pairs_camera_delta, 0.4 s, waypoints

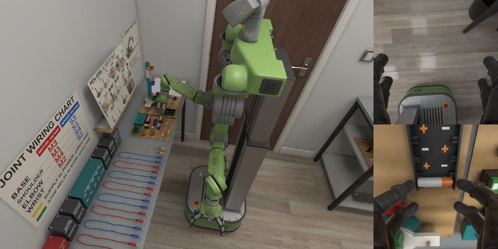R -179 -112 1591, -21 68 71, -15 69 -70, 57, tips 18 -36 147, 18 37 147, -18 35 146, -18 -35 147. L 92 471 1033, -12 90 42, -97 -20 15, 126, tips 18 74 147, 18 -74 147, -18 -74 147, -18 74 147. Base. Camera 1082, 4 -71 -71

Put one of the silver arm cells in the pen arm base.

R: position x=+0 y=-6 z=-6 rotation rx=+0.4 ry=+0.7 rz=+0.7 grip=-17 thumb thumb_x=+0 thumb_y=+11 thumb_z=+0 index index_x=+0 index_y=-11 index_z=+0 middle middle_x=+0 middle_y=-10 middle_z=+0 ring ring_x=+0 ring_y=+10 ring_z=+0 | L: position x=+1 y=+0 z=+0 rotation rx=+0.0 ry=+0.5 rz=+0.3 | base forward=+0 left=+0 turn_left=+0.0
